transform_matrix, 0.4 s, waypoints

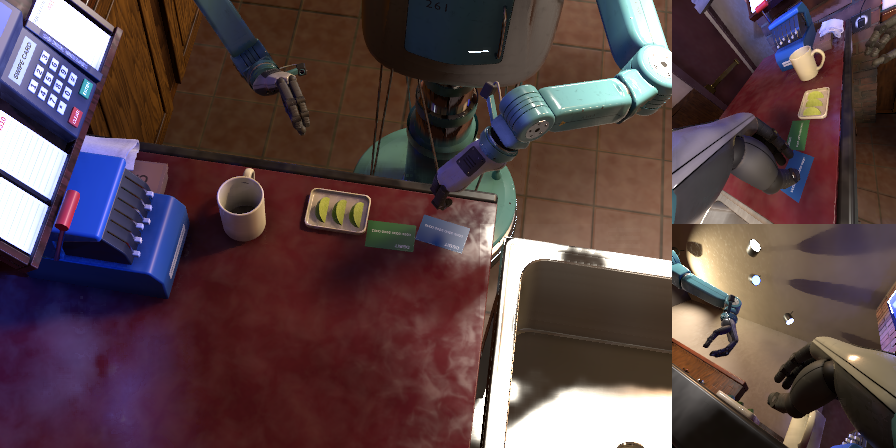R 420 -254 45, 80 54 -25, 22 13 97, 16, tips 15 31 124, 21 62 125, 4 62 125. L 548 34 92, -14 -5 -99, -70 71 7, 16, tips 15 -31 124, 21 -62 125, 4 -62 125. Camera 1523 4 1612, -50 -9 -86, -17 99 0
right matrix: -0.558 0.215 0.802 0.420 0.830 0.133 0.542 -0.254 0.010 0.967 -0.253 0.045; gripper: 0.016; thumb: 0.015 0.031 0.124; index: 0.021 0.062 0.125; middle: 0.004 0.062 0.125
left matrix: -0.696 -0.704 -0.142 0.548 -0.706 0.707 -0.047 0.034 0.133 0.067 -0.989 0.092; gripper: 0.016; thumb: 0.015 -0.031 0.124; index: 0.021 -0.062 0.125; middle: 0.004 -0.062 0.125

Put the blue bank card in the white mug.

right matrix: -0.711 0.101 0.696 0.422 0.703 0.070 0.708 -0.152 0.023 0.992 -0.121 0.023
left matrix: -0.688 -0.712 -0.143 0.563 -0.713 0.699 -0.053 0.040 0.137 0.065 -0.988 0.065; gripper: 0.015; thumb: 0.015 -0.032 0.125
